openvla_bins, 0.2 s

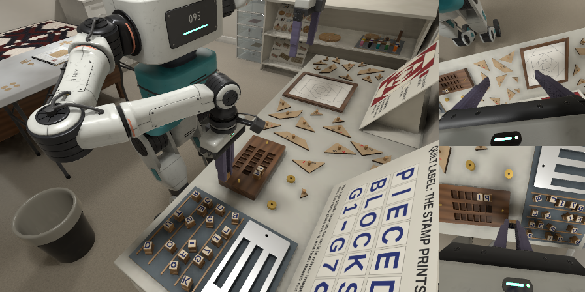R 17 76 690, 4 74 67, -58 57 -58, 18. L 299 -359 895, 4 74 67, 63 -54 56, 128. Base. Camera 1387, -4 -74 -67

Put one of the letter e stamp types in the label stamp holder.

140 123 133 127 106 109 24 128 128 128 128 128 128 255 128 128 128
